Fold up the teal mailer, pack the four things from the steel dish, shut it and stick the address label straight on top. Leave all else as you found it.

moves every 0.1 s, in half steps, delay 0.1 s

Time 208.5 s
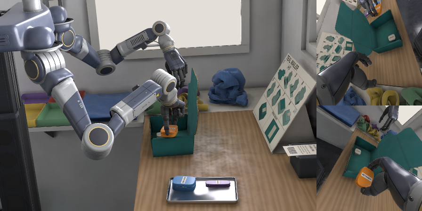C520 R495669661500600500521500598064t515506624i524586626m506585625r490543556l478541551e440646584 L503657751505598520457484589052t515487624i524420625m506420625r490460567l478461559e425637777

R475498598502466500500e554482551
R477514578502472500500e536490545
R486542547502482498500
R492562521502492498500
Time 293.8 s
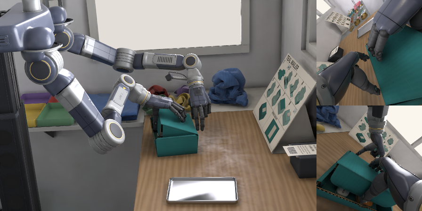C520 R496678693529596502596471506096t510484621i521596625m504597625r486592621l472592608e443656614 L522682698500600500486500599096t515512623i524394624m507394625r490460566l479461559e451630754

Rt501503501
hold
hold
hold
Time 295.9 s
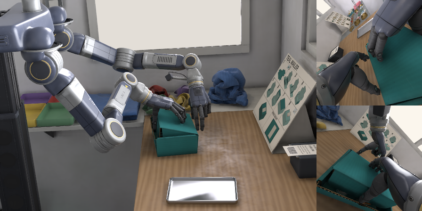C520 R496678693521598501597479507096t511484621i521596625m504598625r487591621l472592608e445655615 L522682698500600500486500599096t515512623i524394624m507394625r490460566l479461559e451630754

R498506498498500524500m500494501
R498506498499500512500
Rm500496501
hold
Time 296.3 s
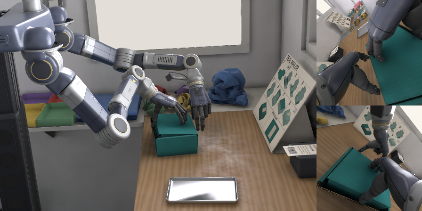C520 R496678693508600500599492507096t511484621i521594625m504597624r487589621l472593608e448653618 L522682698500600500486500599096t515512623i524394624m507394625r490460566l479461559e451630754

hold
hold
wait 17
R486500495500498502500 L496498498500496500500
R475494492500496500500 L494498497500494500500
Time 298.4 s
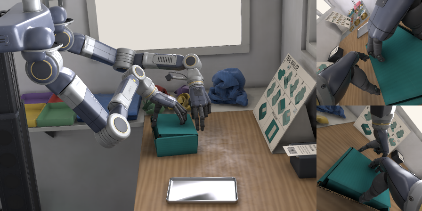C520 R496678693507600500600493507096t511484621i521594625m504598625r487589621l472593608e448653618 L522682698500600500486500599096t515512623i524394624m507394625r490460566l479461559e451630754

R471490491500496498500 L494498497500496500500
R471488491500498498500
R504502500500500500500
R516508503500502502500
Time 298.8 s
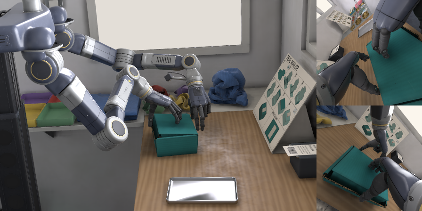C520 R491676692508600500599492509092t511487622i521594625m504593625r487589621l472593608e445655616 L521682698500600500483500599096t515512623i524394624m507394625r490460566l479461559e450631755

L500500500
R498498500
hold
hold
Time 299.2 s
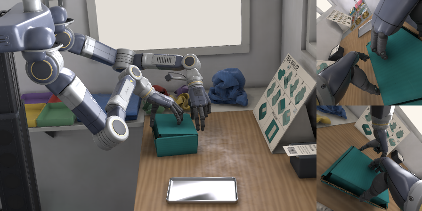C520 R493677692507600500599493508092t511487622i521594625m504593625r487589621l472593608e446654617 L522682698500600500483500599096t515512623i524394624m507394625r490460566l479461559e450631755

R472496496501498494500 L496498500
R448494493503496488500 L496498502
R446496493503498488500
R456502494501500490500e479514490
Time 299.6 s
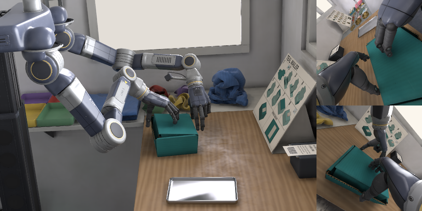C520 R487676692512599501599488510092t511487622i521594625m504593625r487589621l472593608e442657615 L521682698500600500483500599096t515512623i524394624m507394625r490460566l479461559e450631755

R464506497501500490500e483510490
R470508495501500490500
R478512496501500492500
R484516497501500494500
